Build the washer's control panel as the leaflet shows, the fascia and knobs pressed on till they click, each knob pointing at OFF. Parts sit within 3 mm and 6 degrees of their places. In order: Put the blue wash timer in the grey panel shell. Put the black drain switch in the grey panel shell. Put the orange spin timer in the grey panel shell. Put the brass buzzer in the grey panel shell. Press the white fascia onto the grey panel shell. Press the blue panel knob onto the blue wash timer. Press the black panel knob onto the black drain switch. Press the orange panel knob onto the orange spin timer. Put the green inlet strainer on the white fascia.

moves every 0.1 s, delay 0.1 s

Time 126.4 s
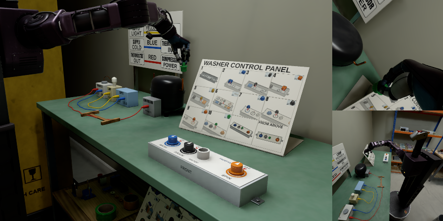C515 R520531552522594474576500565004t513530604i520544604m505550606r491536547l482535543e473489480

R509527439500508500500
R508525438500509500500
R507523438500510500500i500499500m500490495
R506522437499510500500t499512496i500498500e475521464
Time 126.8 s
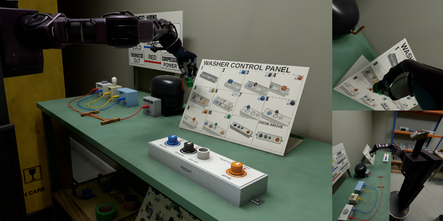C515 R524542527518594472583500555004t513530604i520545604m505550606r491536547l482535543e464503463

R505520436499510500500t499514495m500489495
R504518436499510500500t499515494i499497499m499488494
R502518436499511500500i499498499
R501517436499511500500
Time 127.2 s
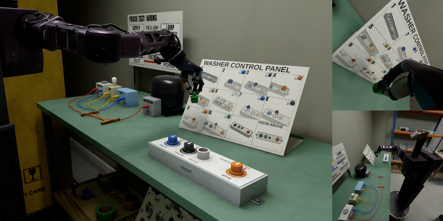C515 R525550500514594469590501543003t513531604i520544605m505550606r491536547l482535543e452510449

R502515436500511500500e472514479
R502513435500511500500e473514482
R502511435500511500500e478509486
R501510434499512501500e480506488
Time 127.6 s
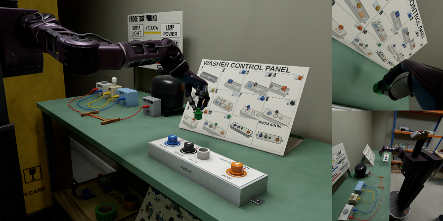C515 R526557473508594468596501528003t513531604i519544604m505550606r491536547l482535543e441515441

R500508434499512501500e484504491
R499505436499512500500e487503493
R499504447499510500500
R499508462499507500500
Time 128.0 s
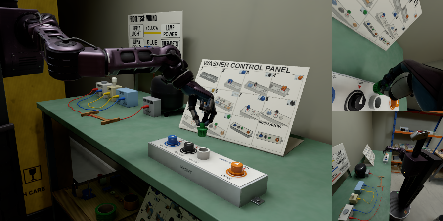C515 R526560445502594467599502512003t513531604i519544604m505550606r491536547l482535543e435516438

R500508479499504499500i500499500m500487493
hold
R500500500
R499499502500500500500
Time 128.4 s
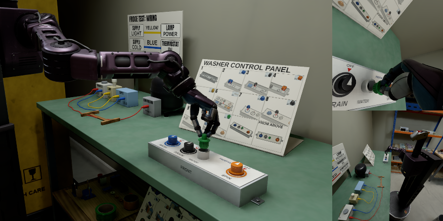C515 R526562437501594466600502507004t513531604i520544605m506550606r491536547l482535543e434516438

hold
hold
R499501505503500497500
R499502507506500495500
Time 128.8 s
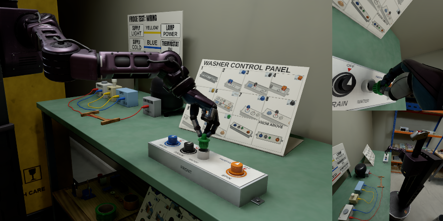C515 R526563437502595467600500507004t513531604i520544605m507550606r491536547l482535543e434517438

R498502506505500496500
hold
hold
hold
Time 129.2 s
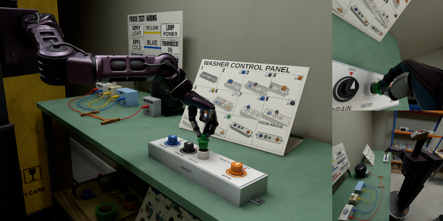C515 R525563438505596472600497507004t513531604i520544605m507550606r491536547l482535543e432518437

hold
R500499502
R501499503
hold
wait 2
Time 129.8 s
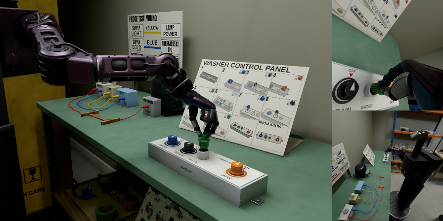C515 R526563439505596472600497507004t513531604i520544605m507550606r491536547l482535543e432518438

hold
R498501500501500499500
R498502500
R498503500
R499504501
R500505501
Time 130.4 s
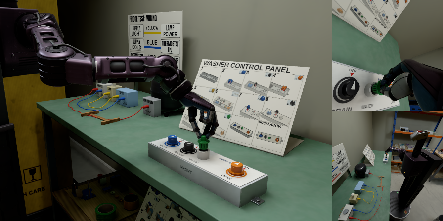C515 R525564438506596473600496507004t513531604i520544605m507550606r491536547l482535543e432519437

R500506502t500515495
R500506502
R499505502
R499505501
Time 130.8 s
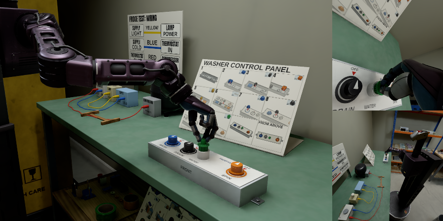C515 R525567438506596473600496507004t513530604i520544605m507550606r491536547l482535543e432520438

R499506501
R500506502
R500504502
hold
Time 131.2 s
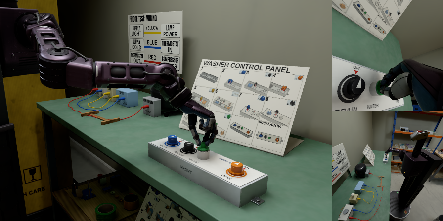C515 R525569438506596473600496507004t513530605i520544605m507550606r491536547l482535543e432520438

hold
Rt501512496i500501500m498490495
R500499502t500504499i500501500m499496499
R499497502t500499500m500501500
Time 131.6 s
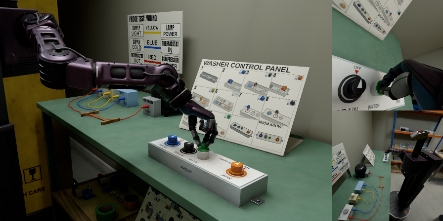C515 R525570438506596473600496507004t513530605i520544605m506550606r491536547l482535543e432520438

R499494502t500497500i500503500m501503500e501503501
R499483501t500495500i500505500m501505499
R499469501t500489499i501515500m500510499r500499503l500499503
R495457498t500492500i500512501m499507500
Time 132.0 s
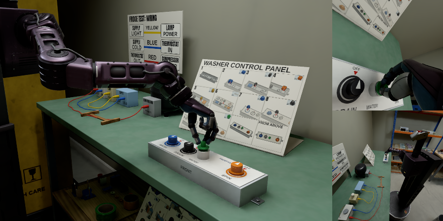C515 R525565439506596473600496507012t513526605i520548605m507554605r491536547l482535543e431519437

R491451496m498503500r500498506l501498505
R486452491t500499500r500499503l500500503e490486492
R483459487l500500503
R483471487m500499500r500500502
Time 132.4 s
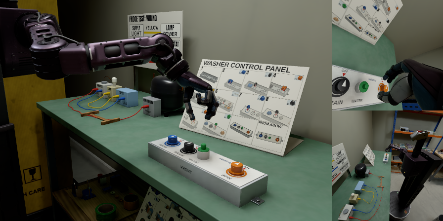C515 R521546436506596473600495507026t513520604i520558606m505559605r491534552l482533548e427513434

R486482490
R492491495l501500501
Rr500500502
hold
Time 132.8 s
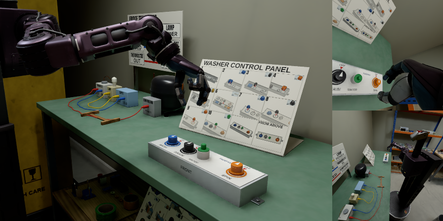C515 R516539432506596473600496507026t513520604i520558606m505559605r491534554l482533549e424511432

Rl500499501
hold
hold
hold
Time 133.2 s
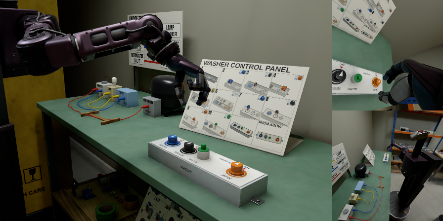C515 R516540432506596473600496507026t513520604i520558606m505559605r492534555l482533550e424511432

hold
hold
hold
hold
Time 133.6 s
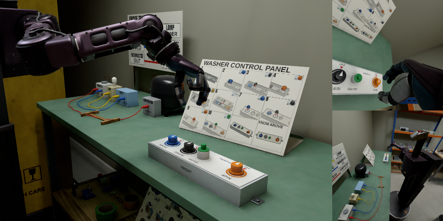C515 R516540432506596473600496507026t513520604i520558606m505559605r492534555l482533550e424511432

done
